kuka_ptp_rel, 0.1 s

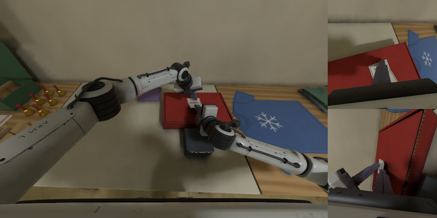R joints 33 47 -66 126 -11 -74 -13, 528 -181 109, 88 -1 -47, -47 1 -88, 0. L joints 78 -11 -88 41 84 -50 41, 616 -186 98, 29 -49 -82, -22 -87 44, 0. Torso joints 344. Base. Head 0 50. Camera 146 0 549, 64 0 -76, 0 -100 0

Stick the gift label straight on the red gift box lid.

R: PTP_REL {A1 0.01, A2 -0.01, A3 0.00, A4 0.10, A5 -0.03, A6 -0.11, A7 -0.03}
L: PTP_REL {A1 0.23, A2 0.40, A3 0.04, A4 0.93, A5 -0.19, A6 -0.09, A7 0.59}
